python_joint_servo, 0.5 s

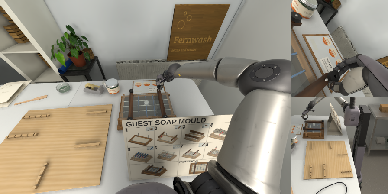R joints 136 29 24 92 120 24 -156, 599 -151 122, 0 0 -100, 97 25 0, 21, tips 12 21 105, 21 56 105, 5 54 105, -9 37 47. Torso joints 842. Base. Head -6 49. Camera 129 -10 562, 66 -6 -75, -10 -100 0
arm.servo_j([2.380, 0.499, 0.425, 1.599, 2.093, 0.423, -2.727])
arm.gripper.move(0.021)
arm.move_thumb(0.012, 0.021, 0.105)
arm.move_index(0.021, 0.056, 0.105)
arm.move_middle(0.005, 0.054, 0.105)
arm.move_ring(-0.009, 0.037, 0.047)
torso.move(0.842)
base.move(0.000, 0.000, 0.000)
head.move(-0.098, 0.850)

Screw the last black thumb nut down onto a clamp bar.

arm.servo_j([2.372, 0.491, 0.411, 1.607, 2.079, 0.397, -2.709])
arm.gripper.move(0.006)
arm.move_thumb(0.014, 0.032, 0.102)
arm.move_index(0.020, 0.050, 0.104)
arm.move_middle(0.005, 0.049, 0.104)
